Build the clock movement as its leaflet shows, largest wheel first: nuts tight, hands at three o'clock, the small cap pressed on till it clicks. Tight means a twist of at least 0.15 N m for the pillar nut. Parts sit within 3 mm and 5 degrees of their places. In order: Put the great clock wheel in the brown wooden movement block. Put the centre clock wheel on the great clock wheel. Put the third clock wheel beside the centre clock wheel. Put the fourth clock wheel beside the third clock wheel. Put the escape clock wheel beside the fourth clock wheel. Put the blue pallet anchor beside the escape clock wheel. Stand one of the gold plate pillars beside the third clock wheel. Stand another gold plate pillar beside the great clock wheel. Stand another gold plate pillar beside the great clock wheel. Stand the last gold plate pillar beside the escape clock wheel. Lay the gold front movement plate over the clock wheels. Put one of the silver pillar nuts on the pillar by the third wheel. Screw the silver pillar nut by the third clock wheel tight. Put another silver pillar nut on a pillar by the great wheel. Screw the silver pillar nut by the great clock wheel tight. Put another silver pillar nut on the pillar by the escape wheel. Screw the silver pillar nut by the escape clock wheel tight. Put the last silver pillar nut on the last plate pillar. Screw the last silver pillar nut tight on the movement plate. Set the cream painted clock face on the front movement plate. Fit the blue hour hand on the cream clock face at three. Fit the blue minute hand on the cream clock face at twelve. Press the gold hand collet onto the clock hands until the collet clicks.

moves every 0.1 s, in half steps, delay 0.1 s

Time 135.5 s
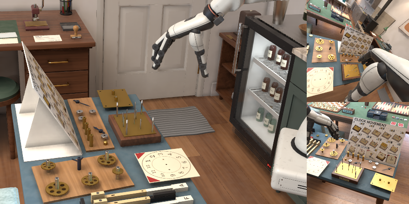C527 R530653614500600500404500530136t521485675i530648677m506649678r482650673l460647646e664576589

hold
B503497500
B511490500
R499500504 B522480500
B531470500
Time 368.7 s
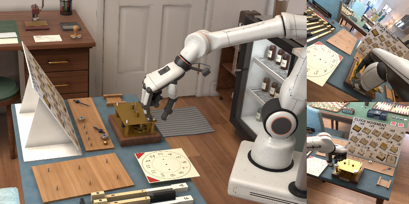C527 R516704625497600500405497470015t522541677i521592678m509562605r486557594l470555584e647617631

R464502505
R484500461
R514498439
R534496456t502502500
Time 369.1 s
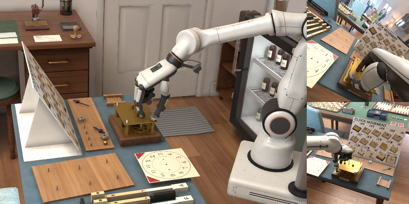C527 R509704628499600499405498470018t519538677i521593678m509562605r486557594l470555584e640616632

R538498497t503506499
R516500541t501502500
R489500565
R466500546
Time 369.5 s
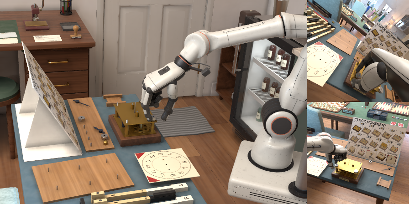C527 R515704626497600499405497470016t522541677i521594678m509562605r486557594l470555584e647617631

R464500503t499500500
R486500460
R516500438
R534498456t503502500
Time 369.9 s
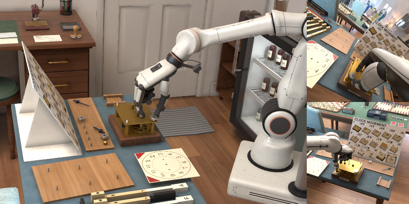C527 R509704629499600499405498470017t518539677i521593678m509562605r486557594l470555584e640616632

R538498497t504505499
R516498541t502501500
R491498564t501500500
R486500551t500499500
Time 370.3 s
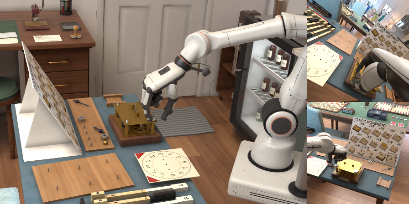C527 R516704625497600500405497470015t521541677i521593678m509562605r486557594l470555584e647617631

R495500522i500495499
Ri500499500
hold
R498500499
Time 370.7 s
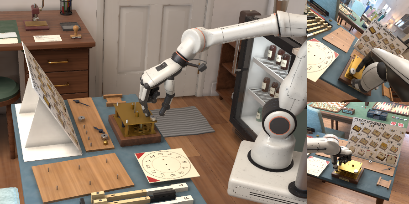C527 R513704633498600499405498470016t522540677i521592678m509562605r486557594l470555584e644616630

R482500494
R469500485
R485500458
R513500437
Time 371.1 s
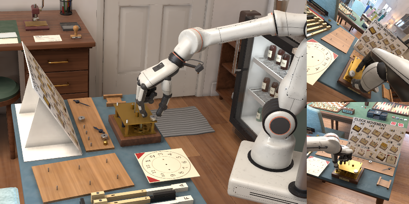C527 R510704631498600499405498470016t522540677i522593678m509562605r486557594l470555584e640616631

R536498456
R539498499t503506499
R517498543t501502500
R487498565t500501500
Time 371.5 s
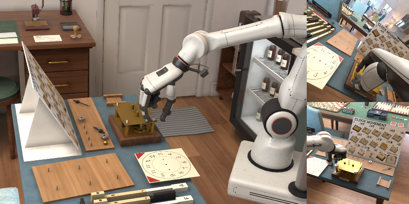C527 R515704624498600500405498470016t521540677i522593678m509562605r486557594l470555584e647617632

R468502545
R464502505i500496499
R486500460
R514498439
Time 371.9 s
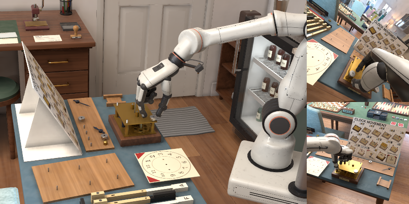C527 R510704631498600499405498470015t522541677i522593678m509562605r486557594l470555584e640616631

R534496456
R540498496t504505499
R516498541t501501500
R489500565
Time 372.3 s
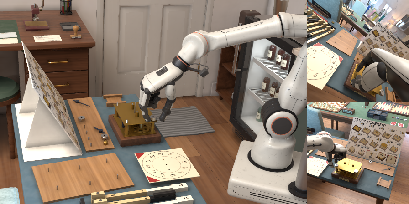C527 R515704624498600500405498470015t521541677i522592678m509562605r486557594l470555584e647617632

R466502546
R464502505
R486500460
R514498439
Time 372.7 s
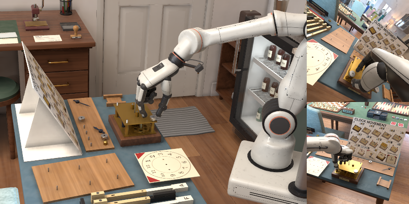C527 R510704631498600499405498470015t522541677i522593678m509562605r486557594l470555584e640616631

R535496458
R538498497t503505499
R516498541t500501499
R487500563
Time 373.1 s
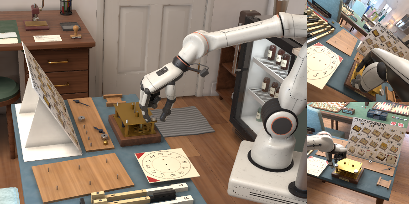C527 R515704624498600500405498470016t522540677i522592678m509562605r486557594l470555584e647617632

R466502546
R465502507
R486500460
R513498437
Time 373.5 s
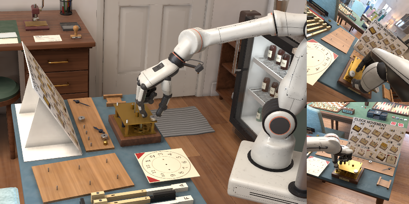C527 R510704631498600499405498470015t521541676i522593678m509562605r486557594l470555584e640616631

R535496458t503502500
R539498499t503505500
R516500541
R487500563t500501500
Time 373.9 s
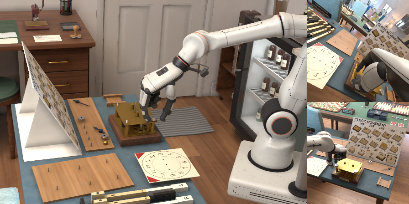C527 R515704624498600500405498470016t521540676i522592678m509562605r486557594l470555584e647617632

R466502546
R463502507
R484500463t500499500
R514498439
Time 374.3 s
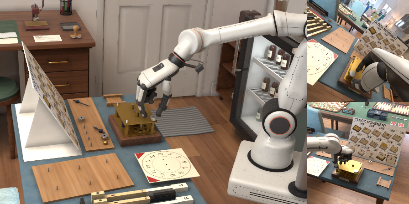C527 R510704631498600499405498470015t521541676i522593678m509562605r486557594l470555584e640616631

R535496458
R538498497t504505500
R516500541t501502500
R489500563
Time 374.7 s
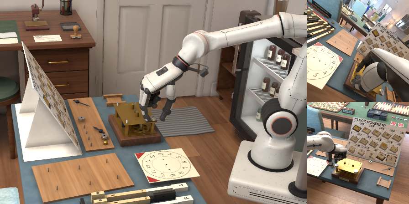C527 R515704624498600500405498470016t521540677i522592678m509562605r486557594l470555584e647617632

R466500546t499500500
R462502505
R486500460
R516498438
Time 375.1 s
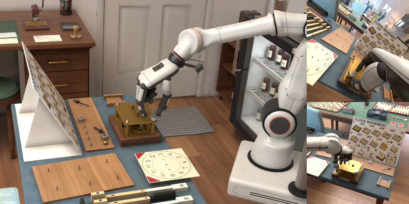C527 R510704631498600499405498470015t521541677i522593678m509562605r486557594l470555584e640616631

R536496456t503502500
R538500497t504505499
R516500541t501501500
R489498565
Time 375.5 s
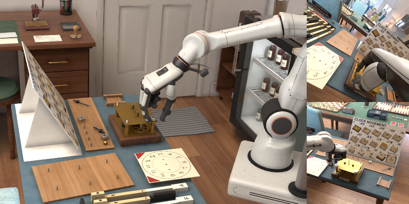C527 R515704624498600500405498470016t521540677i522592678m509562605r486557594l470555584e647617632

R486500551
hold
R501500504
hold
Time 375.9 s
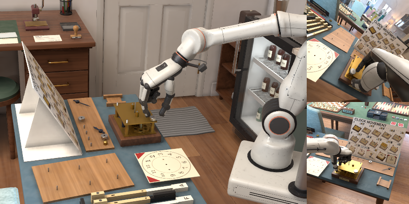C527 R514704633498600499405497470016t521540677i522593678m509562605r486557594l470555584e644616630

R496500501
R480500495
R469498483
R485498458
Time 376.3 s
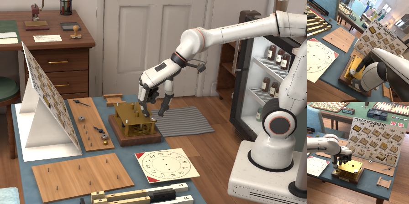C527 R512704632498600499405498470015t521540677i522592678m509562605r486557594l470555584e642616631

R514500439
R537498458
R540498494t505506499
R516498541
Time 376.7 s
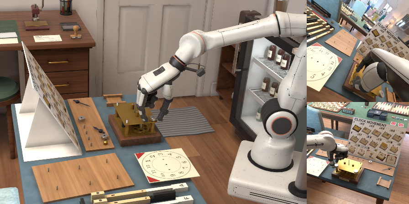C527 R513704623498600500405498470017t521539677i522592678m509562605r486557594l470555584e645616633

R491500564t500501500
R485502531497500505500t499500500
R493504487496500509500
R498502476498500509500
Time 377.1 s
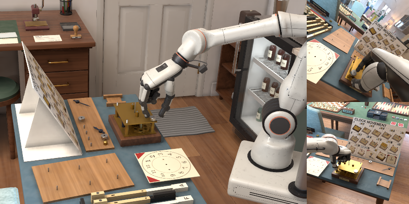C527 R513704630496600498405496470015t521541677i522593678m509562605r486557594l470555584e645617630

R500502490
hold
R500500502
hold
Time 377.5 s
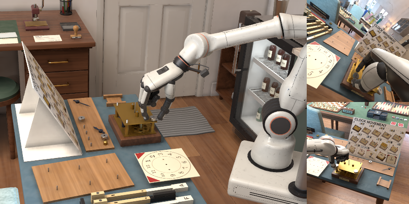C527 R512705627492600497405492470015t521541677i522592678m509562605r486557594l470555584e646617631

hold
R500500502
R501502504
hold
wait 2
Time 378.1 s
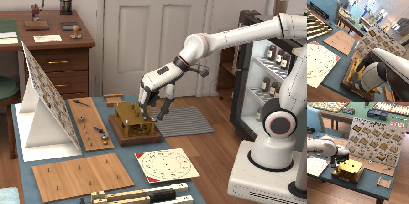C527 R512705628492600497405492470015t521541677i522592678m509562605r486557594l470555584e646617631

Rt500505500i500496500
hold
Rt500505500i500495500
Rt500499500i500495500
Rt500499500i500495500
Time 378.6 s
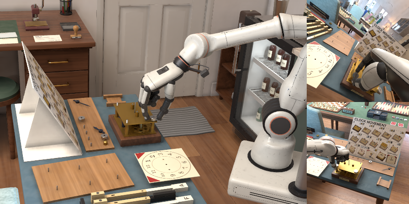C527 R512705628492600497405492470010t521544677i522589678m509562605r486557594l470555584e646617631

Rt501507498i501495498m500500499r500500499
Rt501514496i502489496m500500495r500500496l501501497
Rt502518495i503485495l501501496
R502500500500508500500m500500495r500500496
R502500500500520500500t501516496m500500496r500500496l501501496
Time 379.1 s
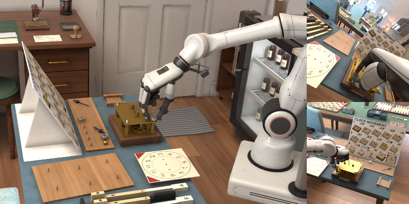C527 R512705628492600497405492470008t521545676i522587678m509562602r486557591l470556582e646617631

R502500500500530500500m500500496r500500496
R502500500502532500500m500500496r500501496l501501497
R502502500502532500500t503515496m500500496r500501496l500501497
R502502500500532500500m500500496r500501496l500501497
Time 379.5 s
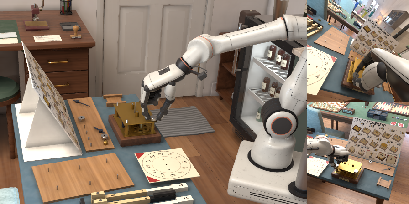C527 R513705628492600499401492489007t520547676i523587678m509563597r486558586l470557578e650618632

R500500500502528500500t505515496m500500496r500501496l500501497
R500500500502516500500m500500496r500501496l500501497
hold
Rt506515496m500501497r499502498
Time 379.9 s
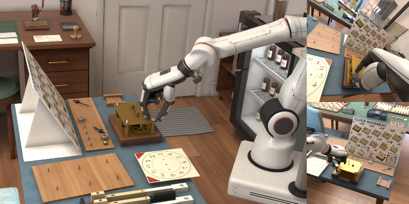C527 R513705627492600500401492508006t519547676i523586678m509563592r486559581l470559574e651618635

hold
R500502502500506500500t507519494i501482494r499502499
R502502501500520500500t508521493i502481493
R502502500500530500500i502481493
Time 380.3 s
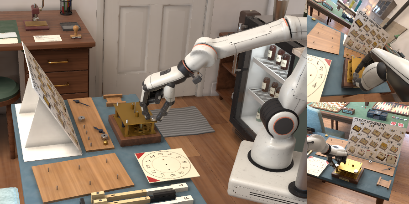C527 R513705627491600500401491509007t519547676i523586678m509564589r486560580l469559573e651618635

R500504500502536500500
R500504500502536500500
R500502500502524500500
hold
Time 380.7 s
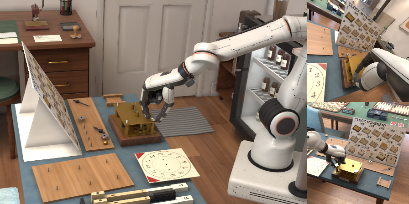C527 R513705627491600502406491533006t519547676i522586677m509564589r485561580l469559573e649618638

hold
R500504502500530498500
R500504500500554498500t508524492i503478492
R500504500500542500500
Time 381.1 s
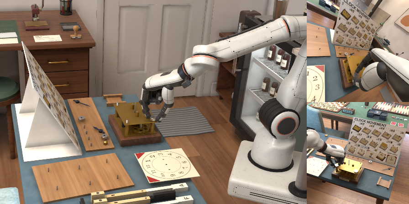C527 R513705627492600503410491544006t520547676i522586677m509564589r485561580l469559573e647617639

hold
Rt509525492
hold
R500504502501506498500
